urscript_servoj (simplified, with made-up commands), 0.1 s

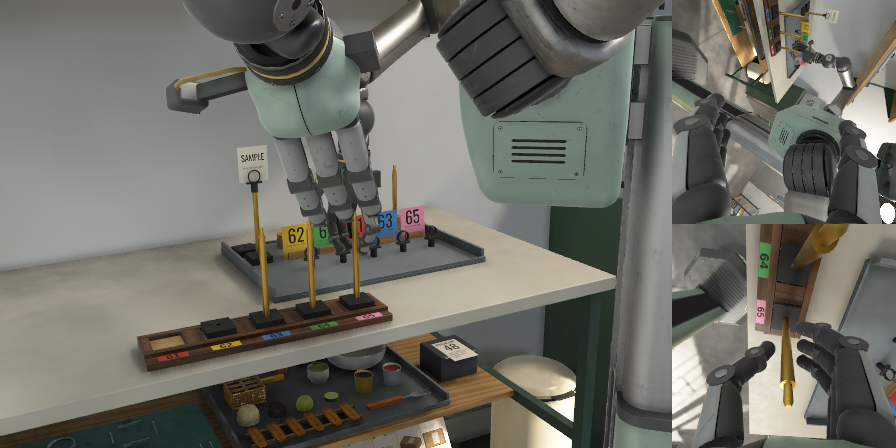R joints 109 55 -126 131 -68 -5 -164, 382 -263 143, 0 0 -100, 83 -56 0, 25, tips 0 -19 145, 23 22 146, 0 23 147, -23 22 147. L joints 55 143 -62 129 -40 85 -132, 205 366 450, 11 -88 -47, 24 -44 87, 126, tips 0 76 145, 23 -74 147, 0 -74 147, -23 -74 147. Torso joints 853. Base. Camera 14 924 527, 31 -91 -27, -95 -32 -3
right: servoj([1.9081, 0.9541, -2.2034, 2.2907, -1.1787, -0.0816, -2.8552])
right: rq_move(205)
right: set_thumb([0.000, -0.019, 0.145])
right: set_index([0.023, 0.022, 0.146])
right: set_middle([0.000, 0.023, 0.147])
right: set_ring([-0.023, 0.022, 0.147])
left: servoj([0.9630, 2.4880, -1.0774, 2.2559, -0.6989, 1.4758, -2.3055])
left: rq_move(0)
left: set_thumb([0.000, 0.076, 0.145])
left: set_index([0.023, -0.074, 0.147])
left: set_middle([0.000, -0.074, 0.147])
left: set_ring([-0.023, -0.074, 0.147])
set_torso([0.853])
set_base([0.000, 0.000, 0.0000])

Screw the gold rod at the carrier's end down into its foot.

right: servoj([1.9094, 0.9554, -2.2030, 2.2904, -1.1799, -0.0789, -2.8763])
right: set_thumb([0.000, -0.020, 0.145])
right: set_index([0.023, 0.022, 0.147])
